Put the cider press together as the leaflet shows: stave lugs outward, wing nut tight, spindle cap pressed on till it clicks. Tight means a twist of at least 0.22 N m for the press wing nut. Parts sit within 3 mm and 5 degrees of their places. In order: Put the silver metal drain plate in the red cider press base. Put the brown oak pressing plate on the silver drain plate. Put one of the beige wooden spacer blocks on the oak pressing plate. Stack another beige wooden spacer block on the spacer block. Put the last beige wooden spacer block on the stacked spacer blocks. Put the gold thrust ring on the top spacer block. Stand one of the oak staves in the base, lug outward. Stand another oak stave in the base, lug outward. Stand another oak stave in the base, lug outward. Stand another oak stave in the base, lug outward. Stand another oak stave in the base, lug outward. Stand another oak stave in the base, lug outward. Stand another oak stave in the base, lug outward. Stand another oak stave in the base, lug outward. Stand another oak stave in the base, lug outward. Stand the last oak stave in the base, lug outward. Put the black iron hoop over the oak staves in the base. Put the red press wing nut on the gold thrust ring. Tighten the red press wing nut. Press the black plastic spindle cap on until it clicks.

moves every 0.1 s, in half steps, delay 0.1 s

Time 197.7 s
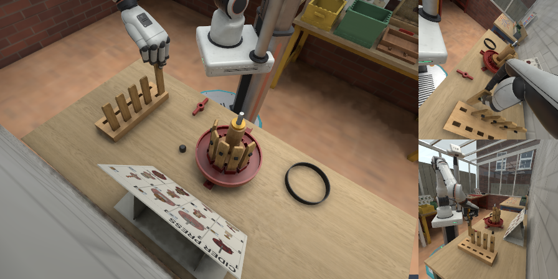C557 R462634419499600502579502439000t521550676i523577678m509562593r486558582l470558574e512525483

R575472430498512499500
R576474429497512498500m500502498r500502499
R574474432497512498500
R575476430497512498500
R575478430494512499500
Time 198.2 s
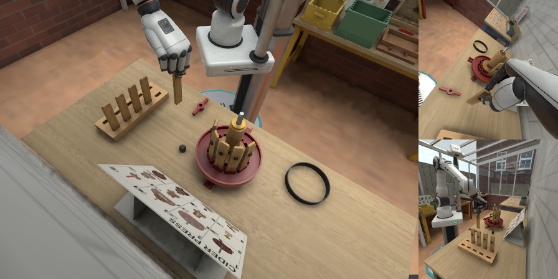C557 R484626398500600503571502430000t521550676i523577678m509564589r486560580l469559572e522523485

R574480432494510499500
R575482430494510499500
R574484429494512499500
R574484429495512497500
R574486429497512498500
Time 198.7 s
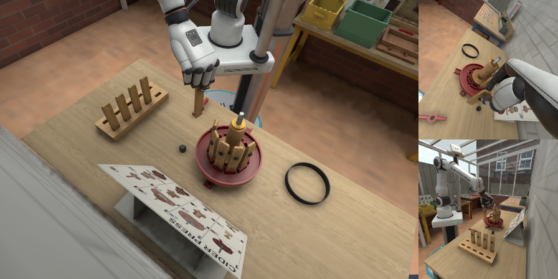C557 R504621378500600502564501423000t521550676i523577678m509564589r486560580l469559572e525523484

R570498432496512500500
R562512441494510499500
R544524461
R520530482496504500500
R504524498
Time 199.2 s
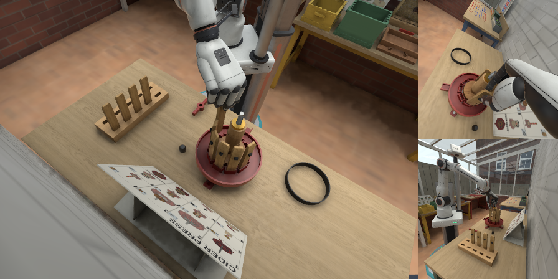C557 R520623364501600501558501419000t521550676i523577678m509564589r486560580l469559572e525524479

hold
hold
R499500502498500499500
hold
hold
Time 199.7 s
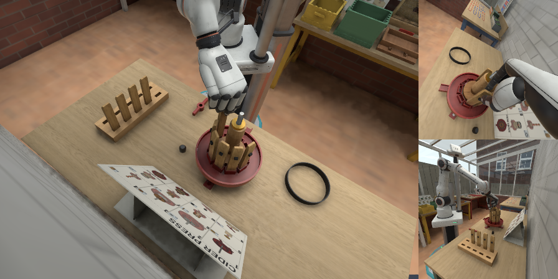C557 R520626363501600500557499418000t521550676i523577678m509564589r486560580l469559572e525524478

R499500502
R498504503502500501500
R500508504
R501508503
R501508503
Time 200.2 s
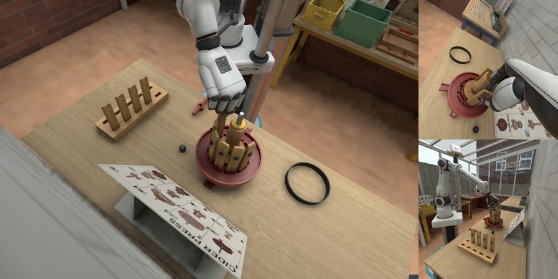C557 R520628363501600501557500418000t521550676i523577678m509564589r486560580l469559572e525524477

R499508502t502515495i502488496r499501499
R499510502
R499510502
R501508503
R500508504
